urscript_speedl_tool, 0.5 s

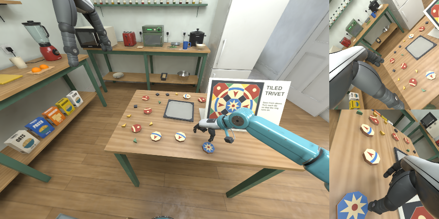R 202 495 347, 0 100 0, -75 0 66, 47, tips 16 4 124, 15 89 125, 6 44 75. L -170 72 283, 0 100 0, -19 0 -98, 96, tips 15 12 123, 21 -106 124, 4 -106 125. Base. Camera 540, 0 67 75, 100 0 0

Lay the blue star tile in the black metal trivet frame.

speedl(in_tool([0.025, -0.068, -0.011, 0.00, 0.00, 0.00]), a=5) # right
rq_move(129) # right
set_thumb([0.000, 0.000, 0.000]) # right
set_index([0.000, 0.000, 0.000]) # right
set_middle([0.000, 0.000, 0.000]) # right
speedl(in_tool([0.000, 0.000, 0.000, 0.00, 0.00, 0.00]), a=5) # left
rq_move(0) # left
set_thumb([0.000, 0.000, 0.000]) # left
set_index([0.000, 0.000, 0.000]) # left
set_middle([0.000, 0.000, 0.000]) # left
set_base([0.000, 0.000, 0.000])
